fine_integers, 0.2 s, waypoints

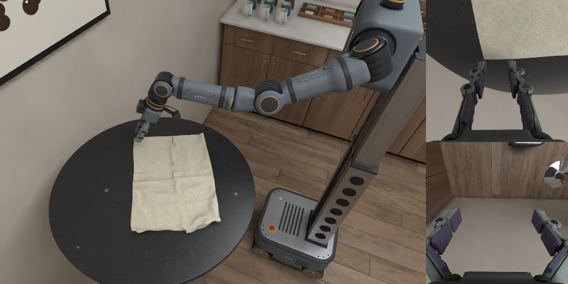R 402 -337 1417, 0 0 -100, 0 100 0, 106. L 714 464 1128, 38 21 -90, -48 87 0, 33. Camera 223 1088 1908, 22 -65 -73, -93 -38 5
40238,-33687,141728,11,-31401,15,10595,71360,46363,112759,-6749,26163,1580,3279

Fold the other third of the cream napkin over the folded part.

40251,-33724,141710,10,-31410,16,10600,72361,46138,111620,-6763,25801,1763,3279
